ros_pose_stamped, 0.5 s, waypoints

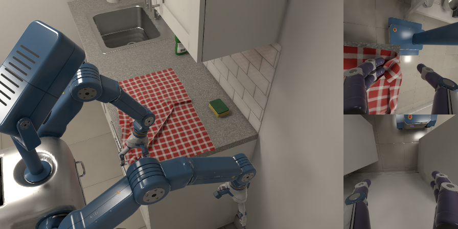R 659 -225 1015, 0 0 -100, 0 100 0, 126, tips 0 -75 146, 12 74 147, -12 74 147. L 390 147 950, -35 -14 -93, -94 -1 35, 70, tips 0 44 145, 12 -43 147, -12 -43 146. Camera 253 -686 2095, 25 65 -72, 93 -38 -2
right_pose: {position: {x: 0.6590, y: -0.2250, z: 1.0147}, orientation: {x: 0.000, y: -1.000, z: 0.000, w: 0.001}}
right_gripper: {position: 0.1261}
right_thumb: {thumb_x: 0.0000, thumb_y: -0.0749, thumb_z: 0.1456}
right_index: {index_x: 0.0115, index_y: 0.0736, index_z: 0.1467}
right_middle: {middle_x: -0.0115, middle_y: 0.0736, middle_z: 0.1467}
left_pose: {position: {x: 0.3899, y: 0.1472, z: 0.9500}, orientation: {x: 0.706, y: -0.682, z: -0.077, w: 0.174}}
left_gripper: {position: 0.0698}
left_thumb: {thumb_x: 0.0000, thumb_y: 0.0440, thumb_z: 0.1455}
left_index: {index_x: 0.0115, index_y: -0.0428, index_z: 0.1467}
left_middle: {middle_x: -0.0115, middle_y: -0.0430, middle_z: 0.1464}

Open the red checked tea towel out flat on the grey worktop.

right_pose: {position: {x: 0.6594, y: -0.2247, z: 1.0145}, orientation: {x: 0.000, y: -1.000, z: 0.000, w: 0.000}}
left_pose: {position: {x: 0.2803, y: 0.1616, z: 0.9435}, orientation: {x: 0.694, y: -0.671, z: -0.119, w: 0.232}}
left_gripper: {position: 0.0700}
left_thumb: {thumb_x: 0.0000, thumb_y: 0.0441, thumb_z: 0.1455}
left_index: {index_x: 0.0115, index_y: -0.0430, index_z: 0.1466}
